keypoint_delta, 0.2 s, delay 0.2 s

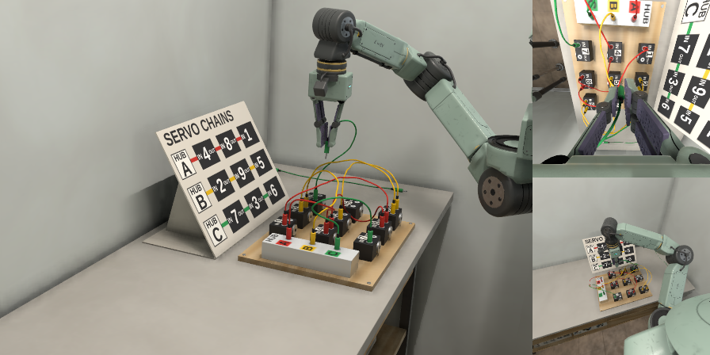R 147 351 1404, 1 100 5, -92 -1 38, 10. Base. Camera 604, 1 30 95, 100 -3 0

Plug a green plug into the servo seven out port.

R543530435507497532516497529 B500500500
